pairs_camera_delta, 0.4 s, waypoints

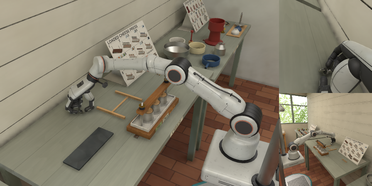R -313 104 1505, -2 84 55, -94 18 -30, 19, tips 24 38 154, 24 95 156, 9 62 106, -14 57 94, -30 55 85. Camera 1772, 0 -83 -56

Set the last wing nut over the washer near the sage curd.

position x=+0 y=+0 z=+0 grip=-7 thumb thumb_x=+0 thumb_y=+5 thumb_z=+0 index index_x=+0 index_y=-5 index_z=+0 middle middle_x=+0 middle_y=+1 middle_z=+0 ring ring_x=+0 ring_y=+0 ring_z=+0 little little_x=+0 little_y=+0 little_z=-1
